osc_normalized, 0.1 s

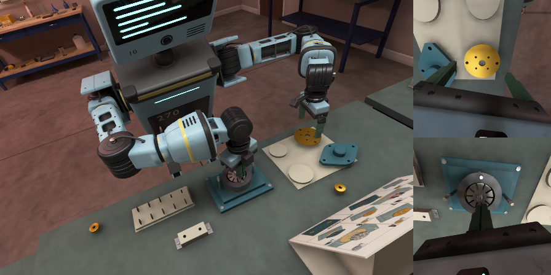R 465 83 88, 0 0 -100, -31 95 0, 2. L 384 421 78, 0 0 -100, -98 22 0, 110. Base. Camera 883 -105 676, -72 18 -67, 37 91 -16

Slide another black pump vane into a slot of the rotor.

[0.000, 0.000, -0.009, 0.000, 0.000, 0.000, 1.00, 0.000, 0.000, 0.000, 0.000, 0.000, 0.000, -1.00, 0.000, 0.000, 0.000]
